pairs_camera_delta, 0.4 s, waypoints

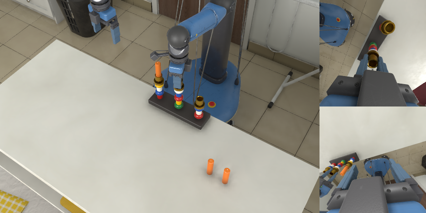R -198 -271 1369, 4 62 78, -74 -50 44, 94. L 73 -95 1402, 5 62 78, -28 76 -59, 29. Camera 1217, -4 -62 -78

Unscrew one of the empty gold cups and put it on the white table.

R: position x=+0 y=+0 z=+0 | L: position x=+1 y=-1 z=+0 rotation rx=-1.5 ry=-22.6 rz=-28.4 grip=-5
